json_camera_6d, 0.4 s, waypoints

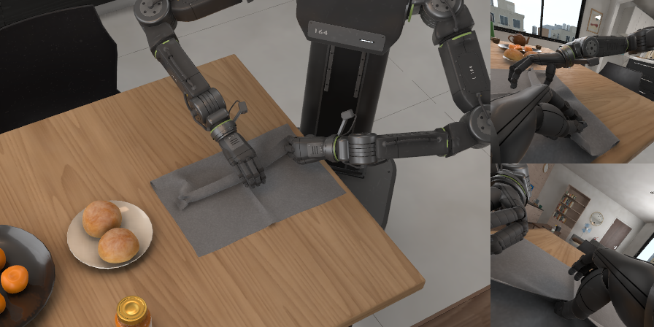R 23 30 1943, 34 81 47, 42 32 -85, 45, tips 13 10 105, 18 69 106, 3 68 105, -11 69 102, -23 69 92. L 115 -57 2015, -39 -16 91, 92 -18 36, 0, tips 13 -34 106, 19 -45 106, 3 -40 105, -10 -38 103, -23 -40 92. Camera 1490, 4 -67 -74
{"right": {"position": [0.023, 0.030, 1.943], "rotation": [0.838, -0.491, 0.236, 0.425, 0.317, -0.848], "gripper": 0.045, "thumb": [0.013, 0.010, 0.105], "index": [0.018, 0.069, 0.106], "middle": [0.003, 0.068, 0.105], "ring": [-0.011, 0.069, 0.102], "little": [-0.023, 0.069, 0.092]}, "left": {"position": [0.115, -0.057, 2.015], "rotation": [-0.111, -0.970, -0.215, 0.916, -0.184, 0.357], "gripper": 0.000, "thumb": [0.013, -0.034, 0.106], "index": [0.019, -0.045, 0.106], "middle": [0.003, -0.040, 0.105], "ring": [-0.010, -0.038, 0.103], "little": [-0.023, -0.040, 0.092]}}

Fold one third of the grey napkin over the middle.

{"right": {"position": [-0.004, -0.002, 1.960], "rotation": [0.839, -0.490, 0.236, 0.423, 0.314, -0.850], "gripper": 0.017, "thumb": [0.013, 0.025, 0.105], "index": [0.018, 0.054, 0.106], "middle": [0.003, 0.054, 0.105], "ring": [-0.011, 0.056, 0.102], "little": [-0.023, 0.056, 0.092]}, "left": {"position": [0.115, -0.057, 2.015], "rotation": [-0.111, -0.970, -0.215, 0.916, -0.184, 0.357], "gripper": 0.000, "thumb": [0.014, -0.050, 0.100], "index": [0.017, -0.035, 0.103], "middle": [0.004, -0.036, 0.103], "ring": [-0.010, -0.039, 0.102], "little": [-0.023, -0.040, 0.092]}}
